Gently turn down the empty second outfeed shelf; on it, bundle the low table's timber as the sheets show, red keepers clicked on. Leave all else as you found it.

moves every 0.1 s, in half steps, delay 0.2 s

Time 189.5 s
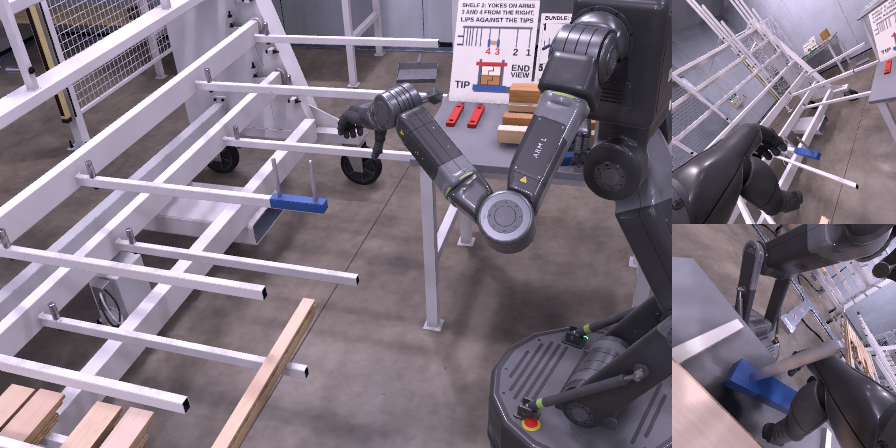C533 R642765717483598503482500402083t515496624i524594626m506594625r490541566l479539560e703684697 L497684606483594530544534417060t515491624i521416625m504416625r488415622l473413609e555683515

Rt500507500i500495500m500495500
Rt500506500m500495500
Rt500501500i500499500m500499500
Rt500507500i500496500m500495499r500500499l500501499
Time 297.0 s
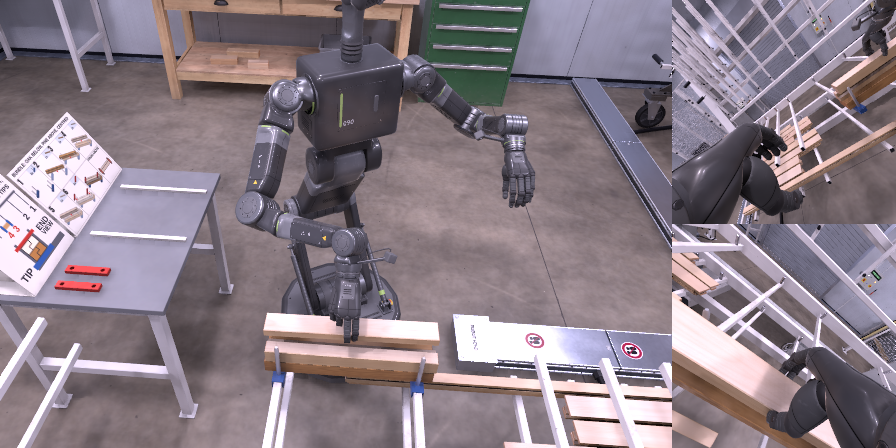C541 R515763450501600501494501400050t515514624i524579625m507579625r489543556l478542551e451725519 L631728544501594466501534594060t515491624i521416625m504416625r488415622l473413609e623727651

R497498503
hold
R499496501
Rt504534491i498483498m499483495
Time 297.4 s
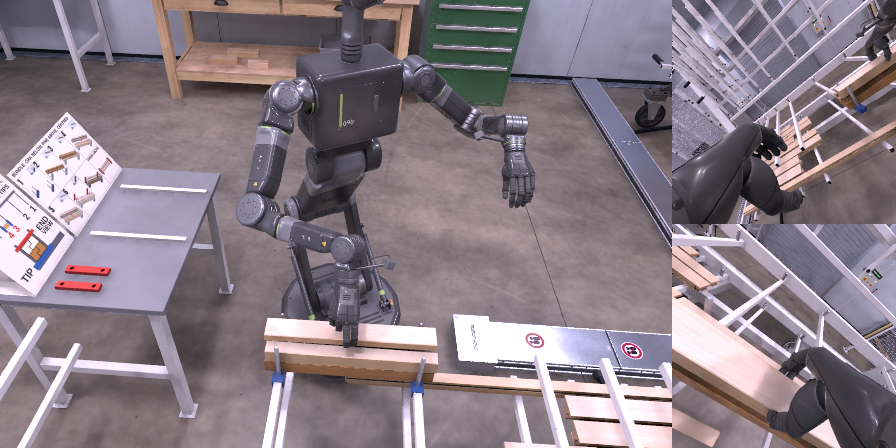C541 R515766451501600501494501400050t515514624i524579625m507579625r489543556l478542551e450726520 L631728544501594466501534594060t515491624i521416625m504416625r488415622l473413609e623727651

hold
R499498504501500501500
R499502507
R501508508503500500500
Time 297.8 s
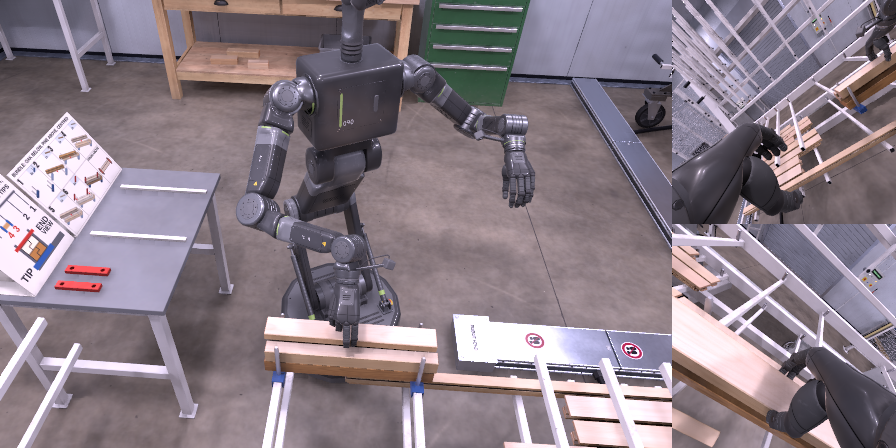C541 R515767451501600501494501400050t517514624i524579626m506579625r489543556l478542551e450726520 L631728544501594466501534594060t515491624i521416625m504416625r488415622l473413609e623727651

R500512506
R499512504
hold
hold
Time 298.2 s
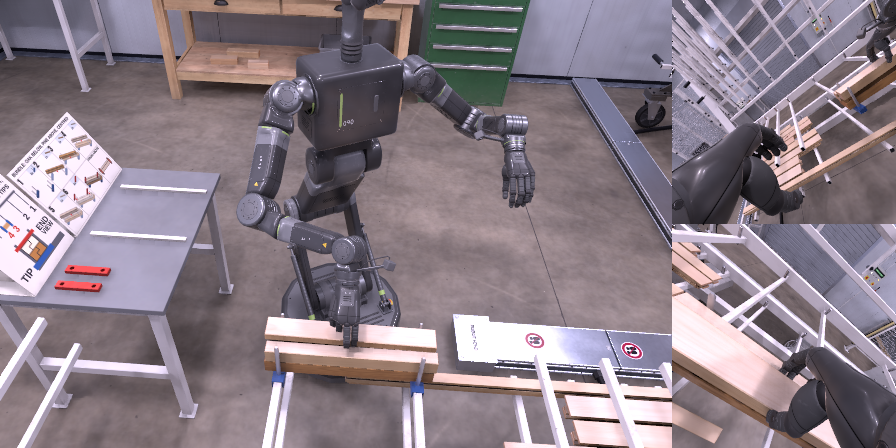C541 R515769452501600502494502400050t516514624i524579626m507579625r489543556l478542551e451727521 L631728544501594466501534594060t515491624i521416625m504416625r488415622l473413609e623727651

R499498501
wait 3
R496498502500502497500
R496496502501502496500
R496496502500500494500t502534491i498482497
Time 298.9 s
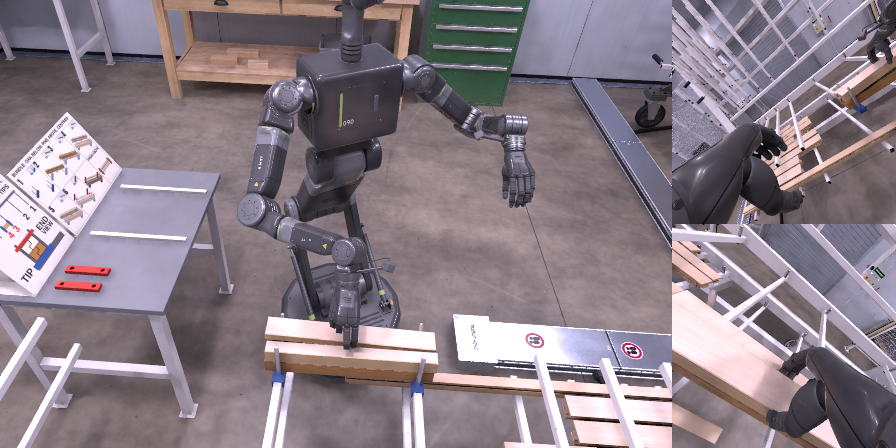C541 R515770452501600502494502400050t516514624i524579626m507579625r489543556l478542551e451727521 L631728544501594466501534594060t515491624i521416625m504416625r488415622l473413609e623727651

R499496501501500496500
hold
R499496501
hold
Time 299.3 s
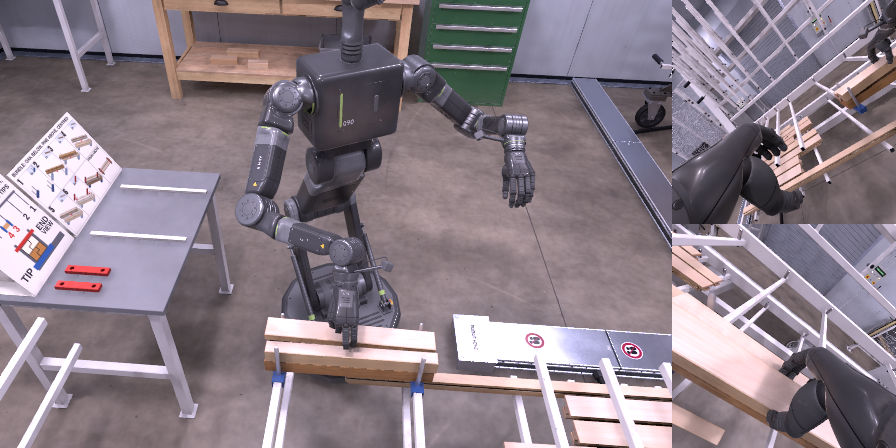C541 R515770452503600501494502400050t515514624i524579626m506579625r489543556l478542551e449728522 L631728544501594466501534594060t515491624i521416625m504416625r488415622l473413609e623727651

hold
R499488501500500497500
R500480500500500494500
R500472497500500494500
R499474499500500494500
R499480499
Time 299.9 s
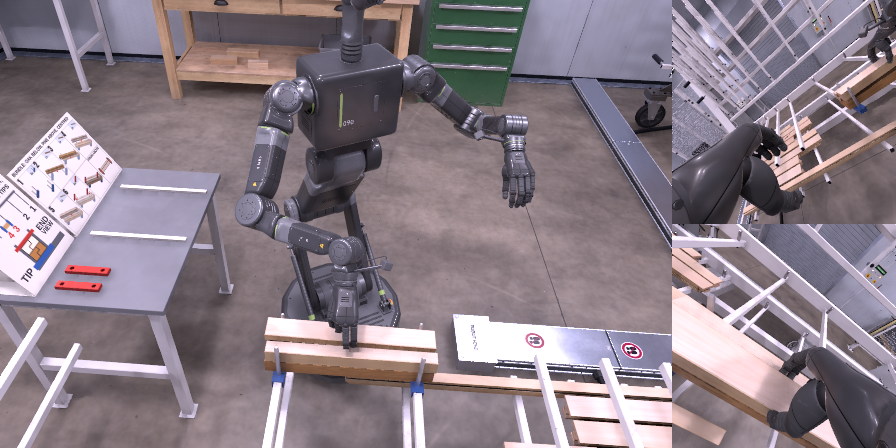C541 R515769452505600502494502400050t515514624i523579626m506579625r489543556l478542551e449728522 L631728544501594466501534594060t515491624i521416625m504416625r488415622l473413609e623727651

hold
hold
hold
R500498503499498504500
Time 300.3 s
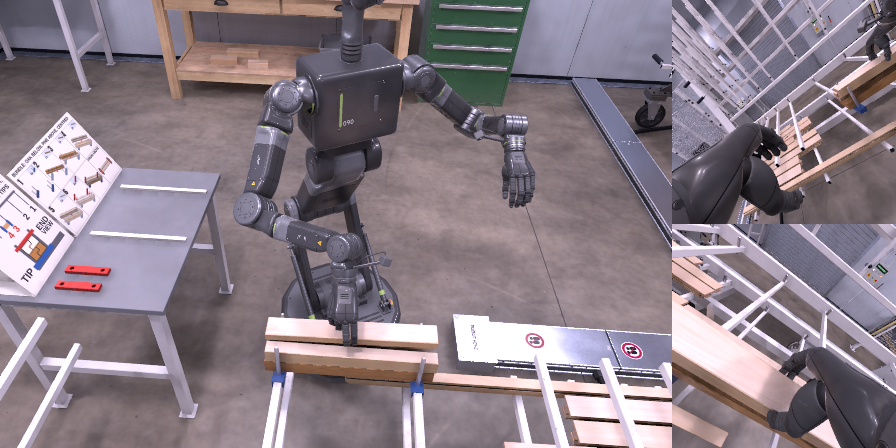C541 R515766451508600501494502400050t515514624i523579626m506579625r489543556l478542551e448727521 L631728544501594466501534594060t515491624i521416625m504416625r488415622l473413609e623727651

R499502504499498507500
R499508504e504496496
R497510503500500503500
R499510501
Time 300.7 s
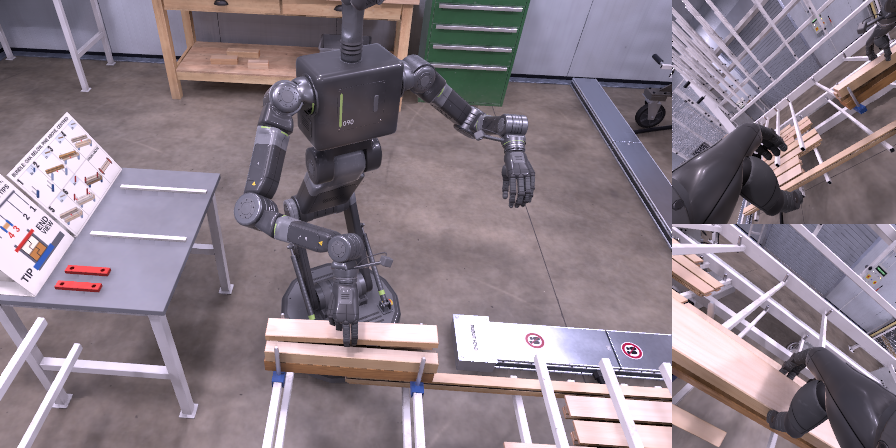C541 R515767452504600501495501400050t515514624i523579626m506579625r489543556l478542551e449727521 L631728544501594466501534594060t515491624i521416625m504416625r488415622l473413609e623727651

R499508501
R499504501
R499500501
hold
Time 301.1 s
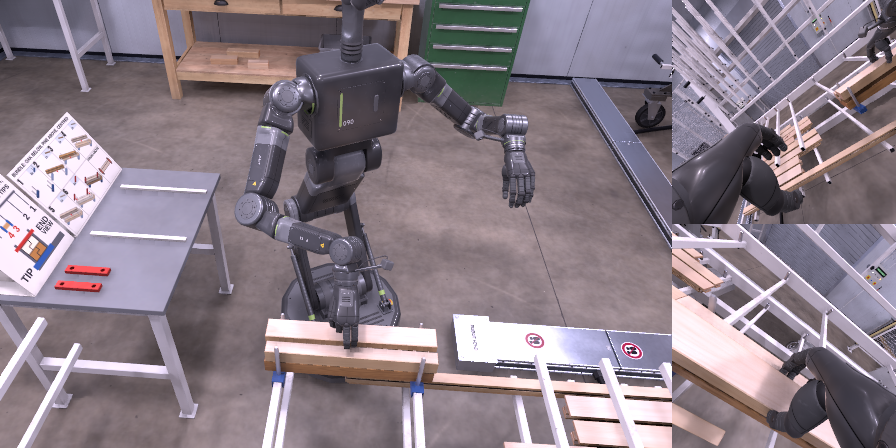C541 R515769452504600501495502400050t515514624i523579626m506579625r489543556l478542551e449727521 L631728544501594466501534594060t515491624i521416625m504416625r488415622l473413609e623727651

hold
hold
R497496497
R498496493
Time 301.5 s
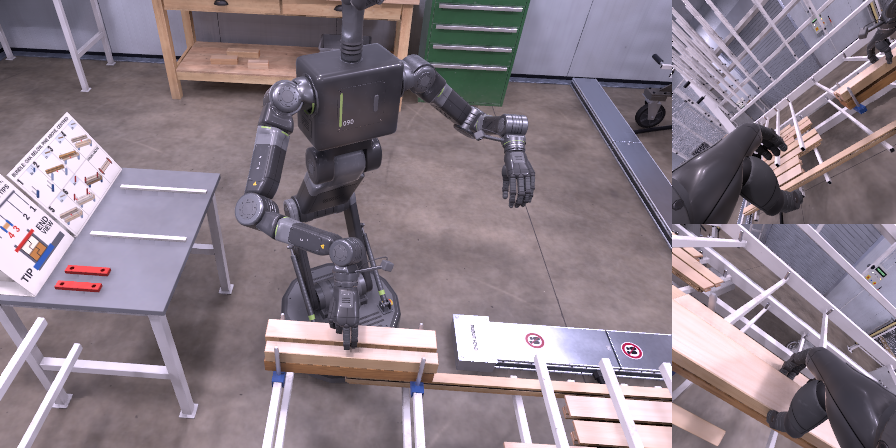C541 R515770452504600501495502400050t515514624i523579626m506579625r489543556l478542551e449727521 L631728544501594466501534594060t515491624i521416625m504416625r488415622l473413609e623727651

R498496490
R498498490t501526494i499487498m500488496
Rt500510499i500496499m500496499
Rt500501500i500502500m500502500
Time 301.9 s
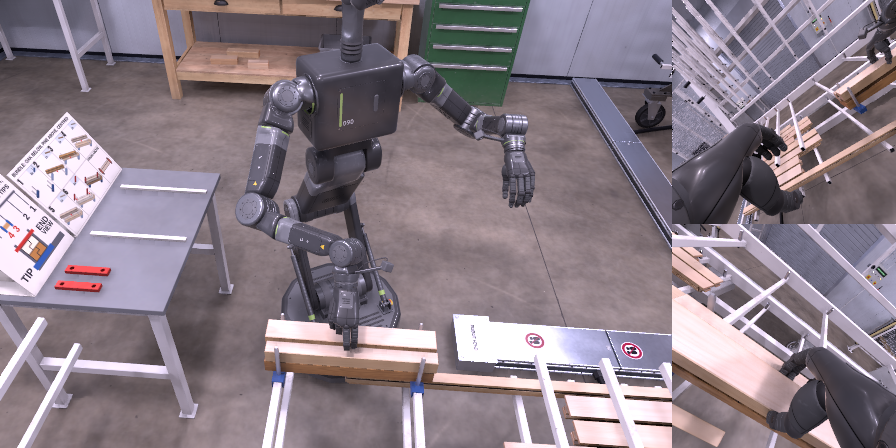C541 R515770451504600502495502400050t515513624i523578626m506578625r489543556l478542551e450727521 L631728544501594466501534594060t515491624i521416625m504416625r488415622l473413609e623727651

Rt500501500i500504500m500503501
Rt500501500m500504501
R497498497t500498500i500505500m500505500r500499501l500499501
Ri500503500r500498504l500500503
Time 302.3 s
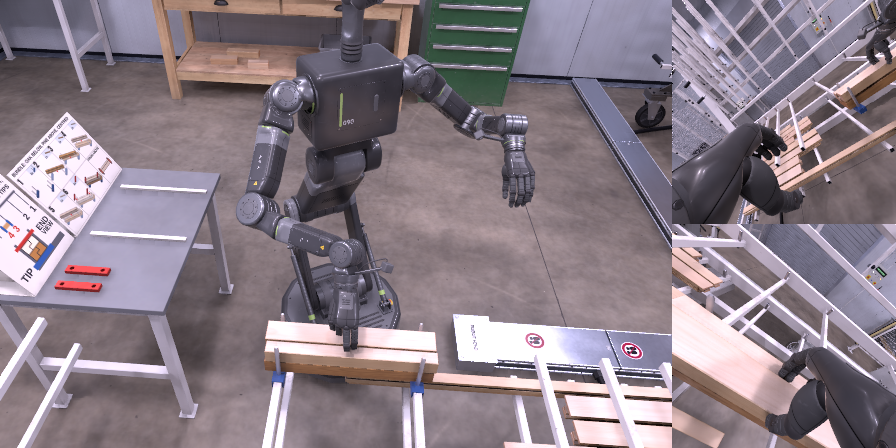C541 R515769450504600501495501400054t515512624i523580626m506580625r489543556l478542551e450727521 L631728544501594466501534594060t515491624i521416625m504416625r488415622l473413609e623727651

Rt500498500i500501500m500502500r500499504l501498505
R499500501499500501500t500501500m500499500r500499503l500499503
R499502504492500501500t500501500m500499500r500500502l501498504
R499504507483500501500r500500502
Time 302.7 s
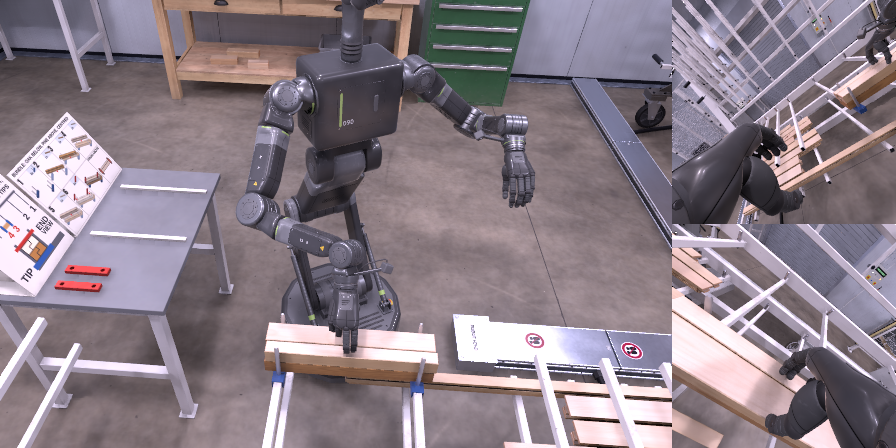C541 R515769449504600501495501400060t515509624i523583626m506584625r490541560l478541555e450727520 L631728544501594466501534594060t515491624i521416625m504416625r488415622l473413609e623727651

R498506509477500501500l501499503
R499506507477500501500r500500502
R498508506477500501500r500500502
R498512506477500501500t500501500r500500502
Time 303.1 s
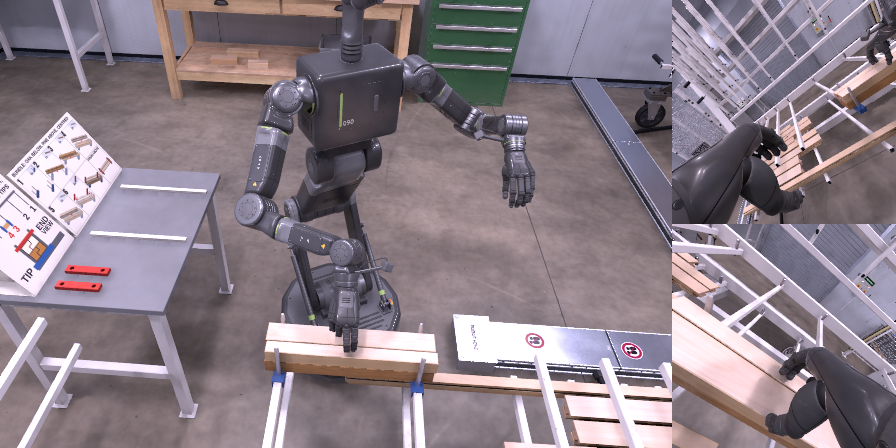C541 R515770450503599490495490401058t515510624i523583626m506583625r490541563l479539558e448729523 L631728544501594466501534594060t515491624i521416625m504416625r488415622l473413609e623727651

R496512504476500500500r500500502
R497510503477500501500
R497504500486500501500t500504500r500499501 L497498500
R499502501t501500500i500504500m500504500
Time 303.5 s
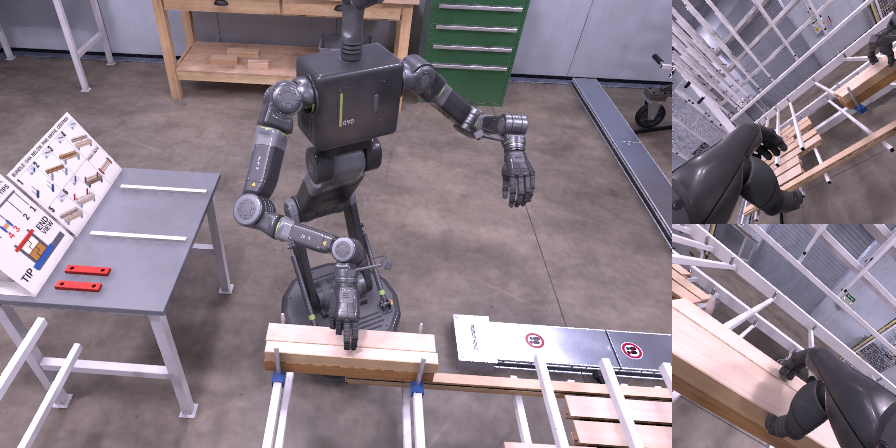C541 R515771451502597475495475403060t515508624i523583626m506583625r490541565l479539559e446732527 L631728544501594466501534594060t515491624i521416625m504416625r488415622l473413609e623727651

R497500503497500500500t501496500i500507500m500508500l500500501
R499502507t501495500m500507500
R499502507
Rt500498500
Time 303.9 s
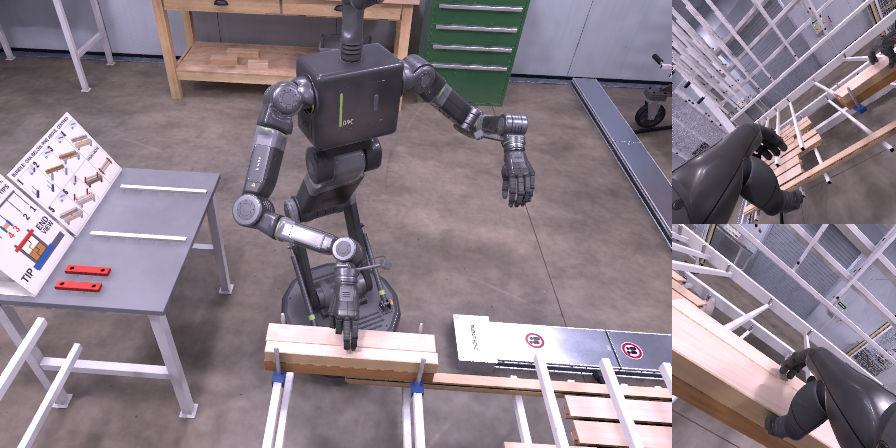C541 R515772451501596470495471405067t515506624i523588626m506588625r490540566l478539559e446733528 L631728544501594466501534594060t515491624i521416625m504416625r488415622l473413609e623727651

hold
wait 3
R499500499
hold
hold
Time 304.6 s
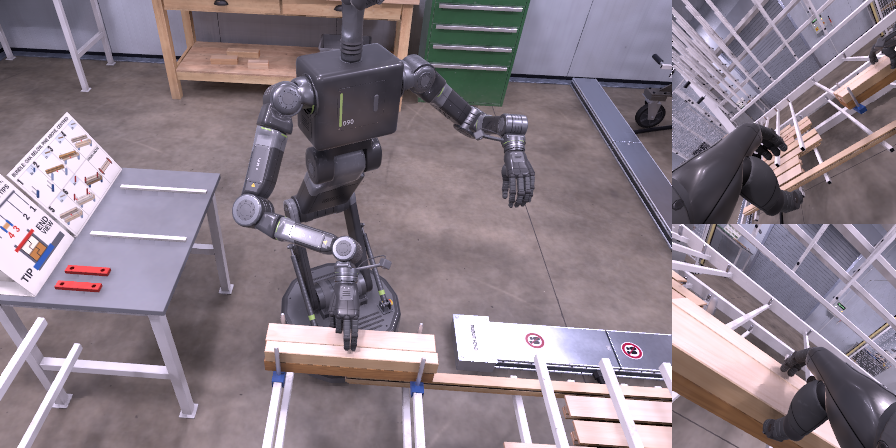C541 R515772452501596470495471405072t515503624i523590626m506590625r490540566l478539560e445733528 L631728544501594466501534594060t515491624i521416625m504416625r488415622l473413609e623727651

hold
R499486501
R497472500
R497446500e491482484
R496430499t500504500i500498500m500497500
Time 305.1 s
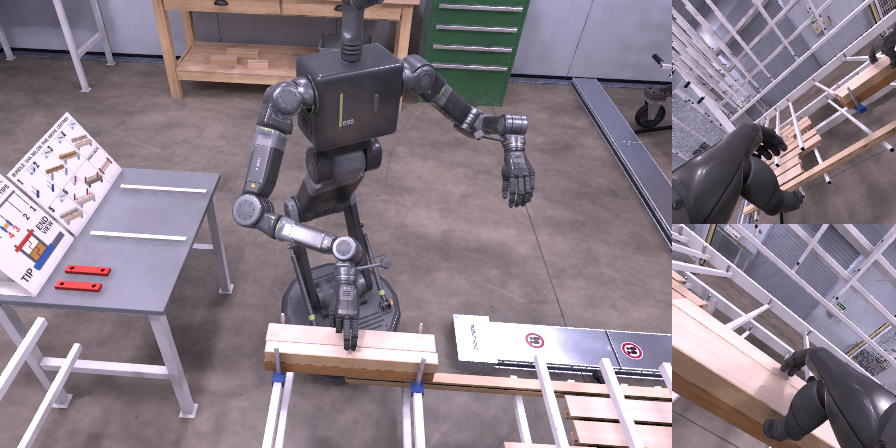C541 R515771452501596470495470405072t515503624i523590626m506590625r490540566l478539560e446733528 L631728544501594466501534594060t515491624i521416625m504416625r488415622l473413609e623727651

R492422491503490500500t500509500i500493500m500492500
R485434478507476501500t499513500i500489500m500488500
R474456469511464502500t499502500i501500500m500499500
R463476467514456502500t500509500i500497500m500496500r500500499l501500499
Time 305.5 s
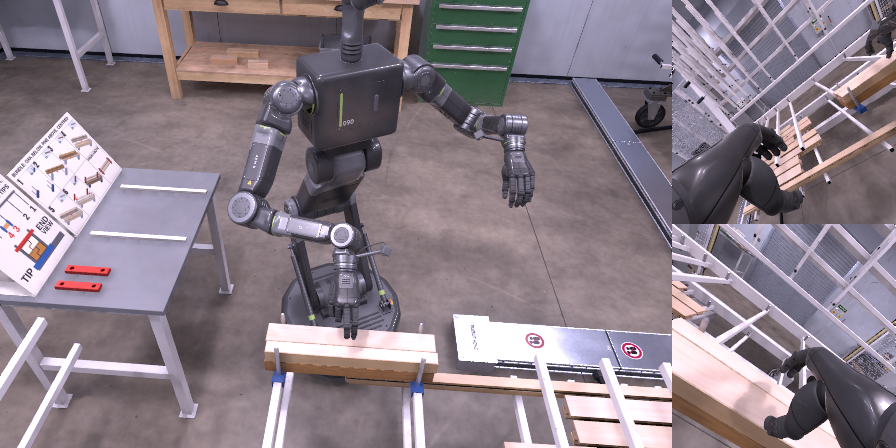C541 R514759451502596472499472404061t516509624i523585626m506585625r490540566l478539560e443729525 L631728544501594466501534594060t515491624i521416625m504416625r488415622l473413609e623727651

R450488469514452502500t500501500i500497500r500501500l501500500
R439490475513450503500t500503500i500496500m500495500
R430492489513452506500t500501500m500499500r500500501
R421492499513452506500t501514498i500494499m500494499r500500499l500500498
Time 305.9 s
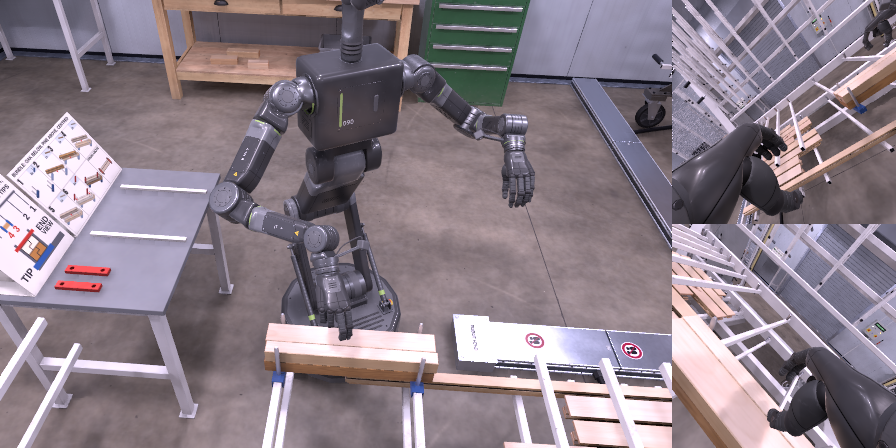C541 R506754445508598483532482407049t515515624i524580626m506579625r490540566l479539560e429717521 L631728544501594466501534594060t515491624i521416625m504416625r488415622l473413609e623727651

R411492507512450508500t500501500i500498500m500499500r500499500l500500499
R404492511512452508500t500497500i500499500l500500501
R392494519510452509500r500500501l500500501
R388496526510452509500
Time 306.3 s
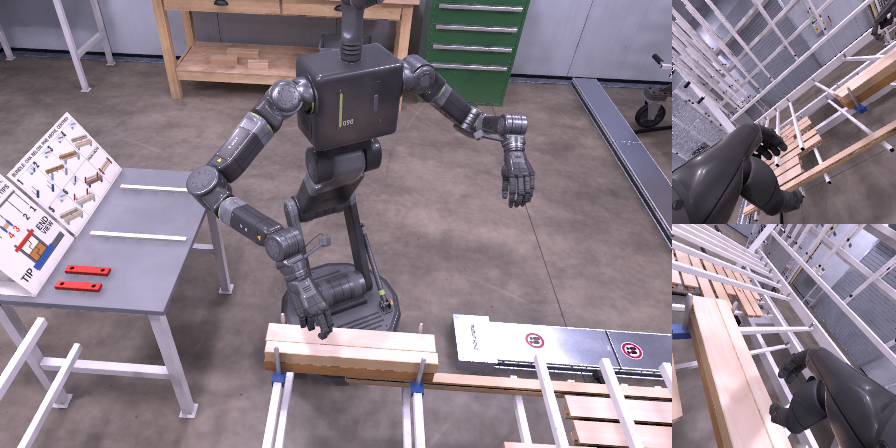C541 R492753445506599492558490419040t515521624i524577625m506576625r490540566l479539559e419708522 L631728544501594466501534594060t515491624i521416625m504416625r488415622l473413609e623727651

R401496527506460508500
R429498523506470505500
R458500517504482504500
R482500508
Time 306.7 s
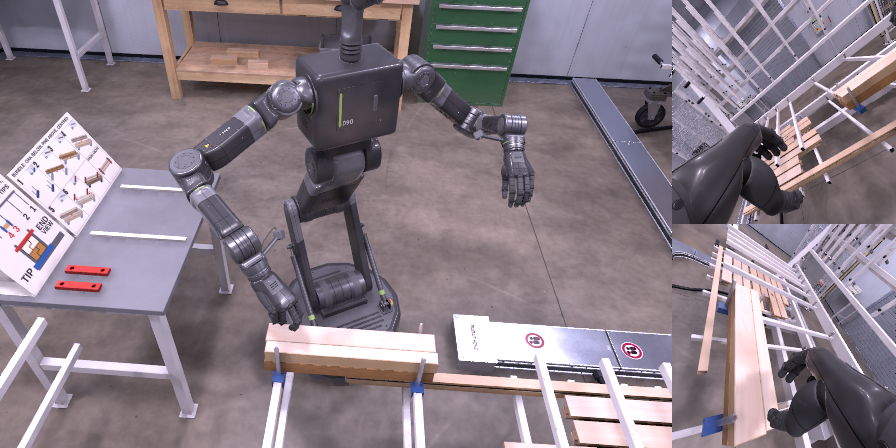C541 R472752450502600498579498439046t515516624i524577625m506577625r490540566l479539560e408698527 L631728544501594466501534594060t515491624i521416625m504416625r488415622l473413609e623727651

R495500503
R499500501
hold
hold
hold
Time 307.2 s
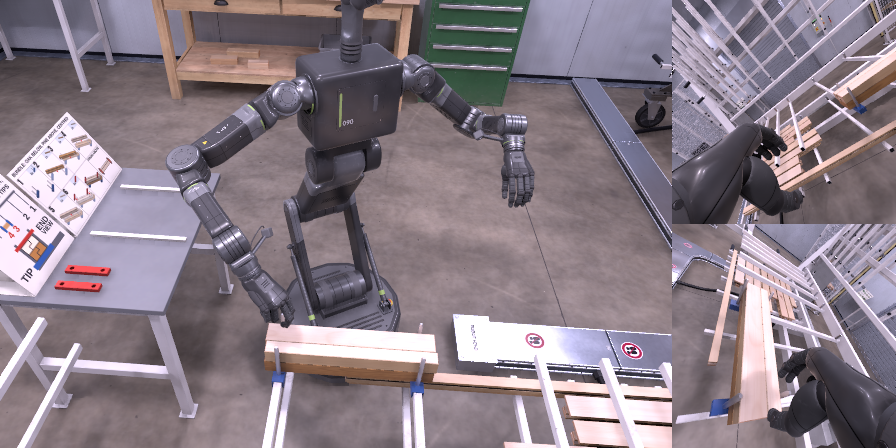C541 R468752452501600500582500443046t515516624i524577625m506577625r490540566l479539560e406696529 L631728544501594466501534594060t515491624i521416625m504416625r488415622l473413609e623727651

hold
R504498501
hold
hold
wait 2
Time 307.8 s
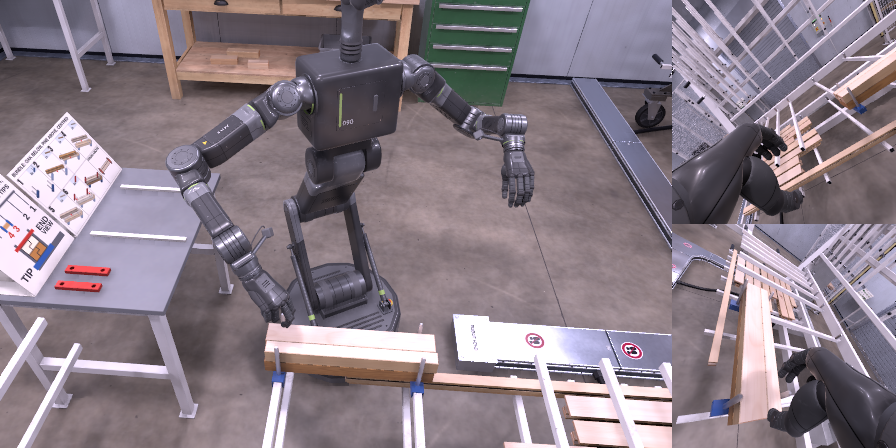C541 R468752452501600500582500443046t515516624i524577625m506577625r490540566l479539560e406696529 L631728544501594466501534594060t515491624i521416625m504416625r488415622l473413609e623727651

B501498495
B503495487
B504491476
R497500497 B506487467
B508483458
R496500499500498500500 B509479450
